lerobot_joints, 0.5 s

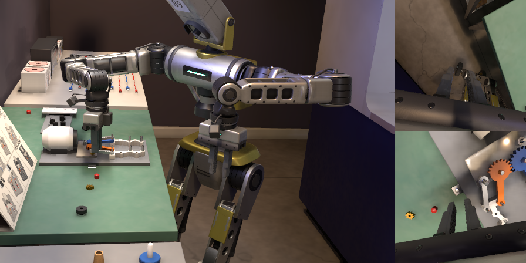R joints 80 38 -79 107 -96 97 -53, 417 -129 967, 0 0 -100, -85 -53 0, 18. L joints 121 67 -117 110 -78 89 48, 400 320 1032, 0 0 -100, 14 -99 0, 26. Torso joints 430. Base. Camera 1380 992 1547, -75 -57 -33, -63 78 7
{"right_j1.pos": 79.8, "right_j2.pos": 37.6, "right_j3.pos": -79.0, "right_j4.pos": 107.3, "right_j5.pos": -96.1, "right_j6.pos": 96.9, "right_j7.pos": -53.2, "right_grip.pos": 16, "left_j1.pos": 121.4, "left_j2.pos": 67.3, "left_j3.pos": -116.7, "left_j4.pos": 110.1, "left_j5.pos": -78.1, "left_j6.pos": 88.6, "left_j7.pos": 47.8, "left_grip.pos": 24, "t1.pos": 429.6, "forward.pos": 0.0, "left.pos": 0.0, "turn_left.pos": 0.0}

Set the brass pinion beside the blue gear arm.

{"right_j1.pos": 82.4, "right_j2.pos": 15.6, "right_j3.pos": -80.6, "right_j4.pos": 74.5, "right_j5.pos": -98.8, "right_j6.pos": 94.8, "right_j7.pos": -63.4, "right_grip.pos": 16, "left_j1.pos": 121.4, "left_j2.pos": 67.3, "left_j3.pos": -116.6, "left_j4.pos": 110.1, "left_j5.pos": -78.0, "left_j6.pos": 88.6, "left_j7.pos": 47.9, "left_grip.pos": 24, "t1.pos": 429.6, "forward.pos": -0.1, "left.pos": 0.0, "turn_left.pos": 0.0}
